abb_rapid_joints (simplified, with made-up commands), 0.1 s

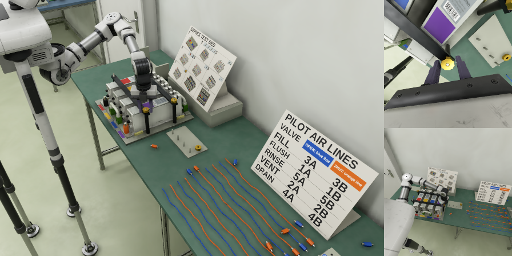R joints -18 110 90 120 72 80 -158, 539 -288 152, 0 0 -100, 84 -54 0, 37. Torso joints 671. Base. Camera 53 -1466 1082, 41 65 -64, 85 -53 1
MoveAbsJ [-17.6,110.5,89.9,119.9,72.2,80.0,-158.3], v10, fine, tool0;
g_MoveTo 37.3;
Set_torso [670.8];
Set_base [0.0,0.0,0.0];

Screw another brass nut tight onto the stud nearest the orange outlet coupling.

MoveAbsJ [-17.6,110.5,89.9,119.9,72.2,80.0,-158.4], v10, fine, tool0;
g_MoveTo 0.3;
Set_base [0.1,-0.1,0.0];
